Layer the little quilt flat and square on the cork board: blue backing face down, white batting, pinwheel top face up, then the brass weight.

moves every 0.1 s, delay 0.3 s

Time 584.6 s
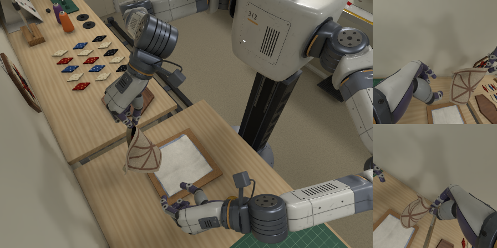C554 R471627340500600500419500441000t515539625i517552626m506543569r490541561l478540555e468610428 L498648303449550570580500559024t515481624i515426625m506457574r490460566l478461560e621627308

hold
R500500500500498500500 L499500500501501501500
R500500500500496500500 L499501501
R499500500500494500500 L498501502501501501500
R499500500500492500500 L498500503501501501500e498499500
R500500500500491500500 L498500503502502501500
R501500499500490500500 L498501503502502501500
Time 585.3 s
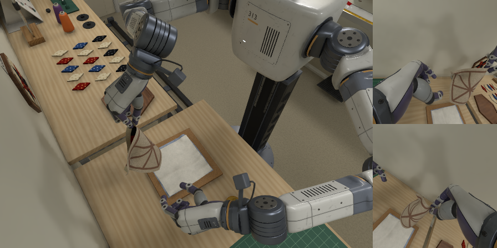C554 R471627340500600500423500436000t515539625i517552626m506543569r490541561l478540555e467610429 L498648303449549571581500558024t515481624i515426625m506457574r490460566l478461560e621628308

R501501500500490500500 L497502503502502501500
R500500500499491500500 L497501503502502501500
R500500500499491500500 L498501503
R500500499500490500500 L498501503501502501500
R500500500500490500500 L498501503502502501500
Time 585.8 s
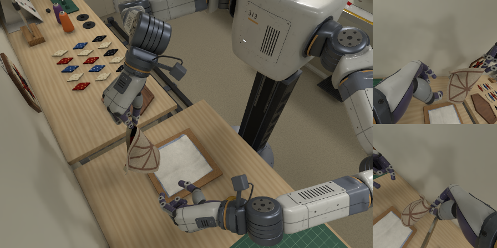C554 R471627340500600500433500426000t515539625i517552626m506543569r490541561l478540555e465611432 L497649305450546574583500556024t515481624i515426625m506457574r490460566l478461560e619629308

R500500500500491500500 L497501503502502501500
R500500500500491500500t501508498 L497501503502502501500
R499500500500491500500 L497501503
R499500500500491500500 L498501502501502501500
R500499499500491500500 L498500502502502501500
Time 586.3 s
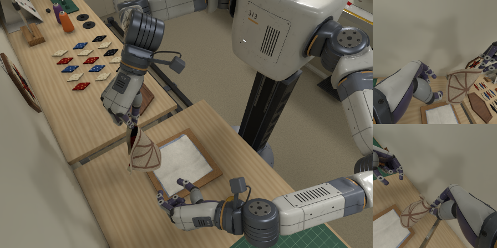C554 R471627340500600500447500415000t515539625i517552626m506543569r490541561l478540555e464612434 L496649306452543577585500553024t515481624i515426625m506457574r490460566l478461560e617631309

R501500499500490500500 L498501503502502501500
R500500500500490500500 L498501503502502501500
R500500501500491500500 L497501503
R500500501500491500500 L497501503502502501500
R500500500500491500500 L498501503
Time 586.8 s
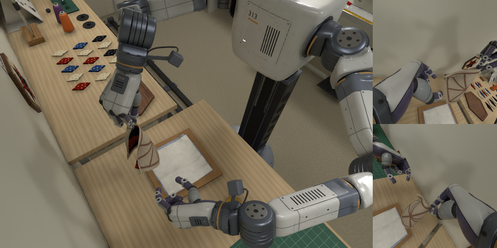C554 R471627339500600500462500408000t514540625i517552626m506543569r490541561l478540555e463613436 L495649308454540579587500550024t515481624i515426625m506457574r490460566l478461560e615633309

R500500499500490500500 L499502503502502501500
R501499499500491500500 L498500503501502501500
R501500500500491499500 L497500503502502501500
R500500500500491499500 L497499503502502501500
R499500501500490500500 L498501503502502501500
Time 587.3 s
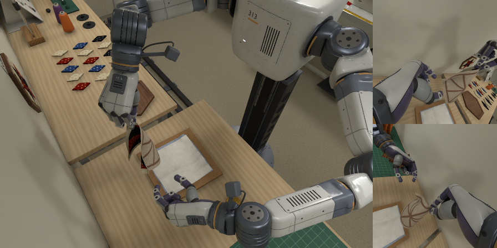C554 R471627339499600500475500403000t514540625i517552626m506543569r490541561l478540555e463613437 L494650309456537582588499548024t515481624i515426625m506457574r490460566l478461560e614634310

R500500500500490500500 L498501503501502501500
R500500500500491500500 L498501503501502501500
R501501500500491500500 L498501504502502501500
R501500500499491500500 L498501503502502501500
R501500499500493500500e497486506 L498501503e498502501
